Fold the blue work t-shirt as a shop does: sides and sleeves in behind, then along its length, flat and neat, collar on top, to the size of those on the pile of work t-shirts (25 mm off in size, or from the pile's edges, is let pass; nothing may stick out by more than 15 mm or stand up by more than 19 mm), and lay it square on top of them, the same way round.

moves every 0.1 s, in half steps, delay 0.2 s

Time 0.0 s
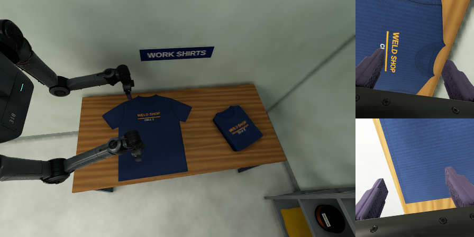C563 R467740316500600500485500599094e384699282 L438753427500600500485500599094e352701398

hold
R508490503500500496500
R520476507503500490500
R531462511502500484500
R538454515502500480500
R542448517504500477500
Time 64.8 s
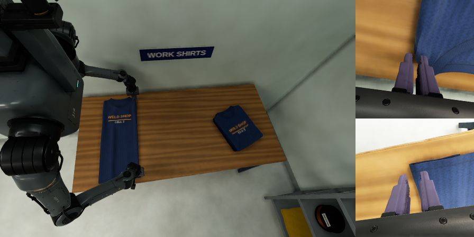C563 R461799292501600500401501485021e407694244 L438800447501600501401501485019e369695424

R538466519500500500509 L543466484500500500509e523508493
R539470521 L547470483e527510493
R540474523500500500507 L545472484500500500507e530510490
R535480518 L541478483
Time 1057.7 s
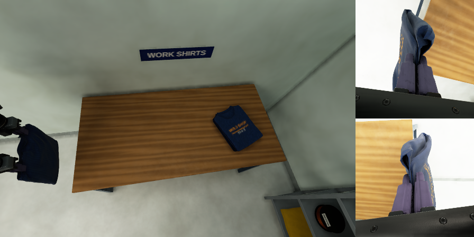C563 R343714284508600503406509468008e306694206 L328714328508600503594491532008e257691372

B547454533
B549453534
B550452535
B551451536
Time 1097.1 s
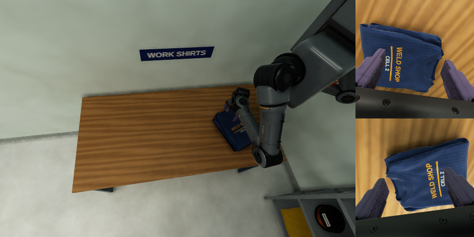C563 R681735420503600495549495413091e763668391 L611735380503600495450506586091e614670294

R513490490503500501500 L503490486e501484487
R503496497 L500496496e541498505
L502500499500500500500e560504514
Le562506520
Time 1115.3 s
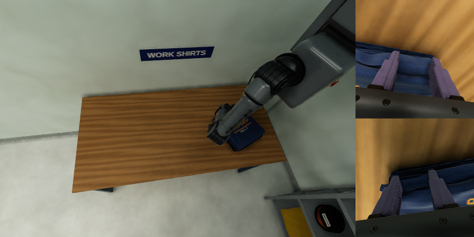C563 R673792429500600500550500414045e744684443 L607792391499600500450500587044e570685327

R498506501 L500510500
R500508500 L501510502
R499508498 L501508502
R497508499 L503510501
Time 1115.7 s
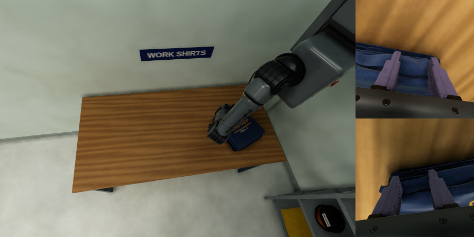C563 R672793429500600500550500414045e743685443 L607794391499600500450500587044e571686328

R498508501 L503512501
R500508500 L503510501
R500510500 L503510501
R497510499 L503508501
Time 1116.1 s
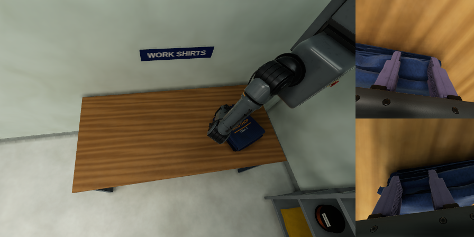C563 R672795429500600500550500414045e742685443 L608796392499600500450499587044e572687330

R497508499 L505506502
R504498500 L500504500500500500497
R505494502 L499502498500500500490
L502504499500500500497
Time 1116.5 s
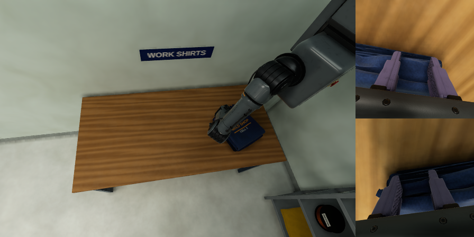C563 R672797428500600500550500414045e741686443 L608797392500600500450500587044e572687330

L500504500500500500490
L499502503503498501509
hold
hold
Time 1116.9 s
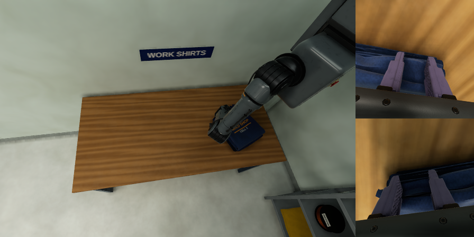C563 R672796429500600500550500414045e741685443 L608797392500600500450500587041e572687330

hold
hold
hold
L499504498500500500496
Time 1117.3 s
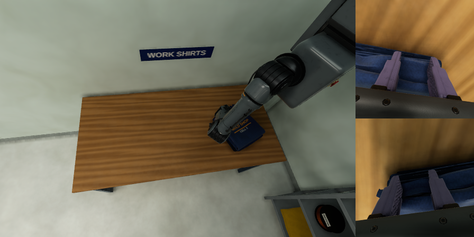C563 R672796429500600500550500414045e741685443 L608797392500600501450499586044e572687330

hold
R501500502 L502502499
L502500499
L501498502
R500498500 L502498504
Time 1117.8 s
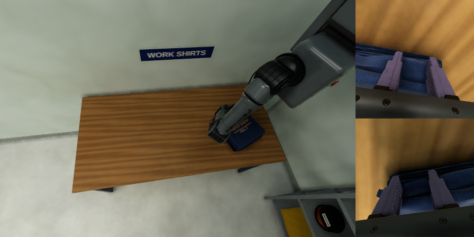C563 R672796429500600500550500414045e741685443 L608797392500600500450500587040e572687330

L503500503
R497500499 L505500502
L505500502
L506500504
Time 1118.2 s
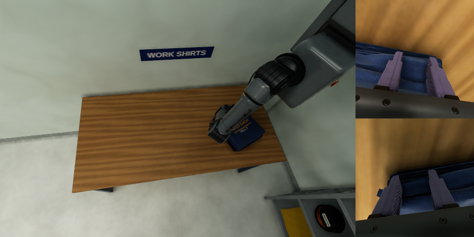C563 R672796429500600500550500414045e741685443 L609796392500600500450500586040e572687330

R500500500 L506502504
R497500499 L506500504
L506500504
R497500499 L509500505
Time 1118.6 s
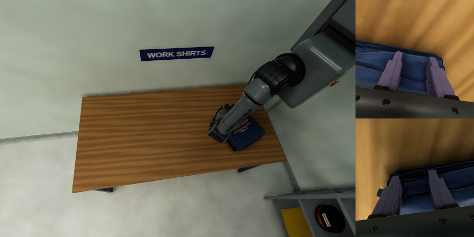C563 R672796429500600500550500414045e741686443 L610796393500600500450500586040e573688330

R497500499 L509500505
L506500504
R497500499 L505500502
L506500504
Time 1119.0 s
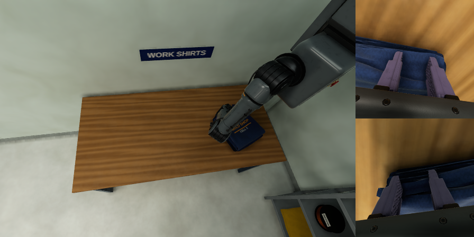C563 R671796428500600500550500414045e741686442 L611796394500600500450499586040e574688331

R499500498 L506500504
R499500498 L506500504
L505500502
R497500499 L503500503
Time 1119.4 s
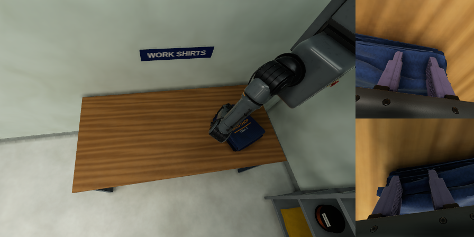C563 R671796428500600500550500414045e740686442 L612796394500600500450499586040e574689332

L503500503
L503500501
hold
hold
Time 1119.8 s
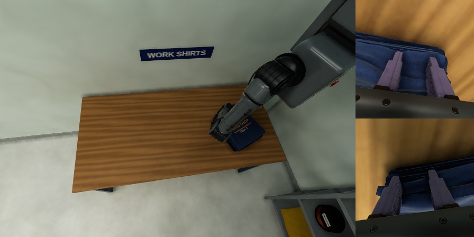C563 R670796428500600500550500414045e740686442 L613796395500600500450499586040e575689332

hold
hold
hold
L502502499
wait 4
R500490500500502500497 L500490500500500500505
R500480500 L500480500
R499474498 L500474500
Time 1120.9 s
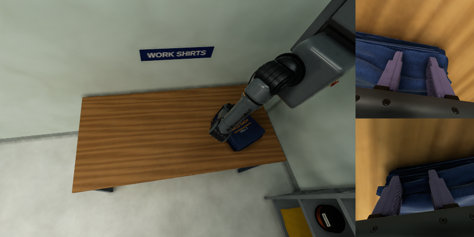C563 R670796428500600500550500413045e741686442 L613796395500600500450499586040e574689332

R500472496 L500472500
R501468493 L500468496500500500497
R506466493 L501466493
R508466493 L501466487
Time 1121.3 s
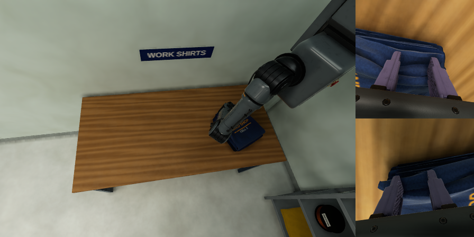C563 R670790427500600500550500413042e744684442 L613790395500600501450499586045e573687329

R511464489 L499464483500500500509
R512464487500500500505 L501464480
R514462486500500500506 L501462480500500500505
R515462485 L501462476
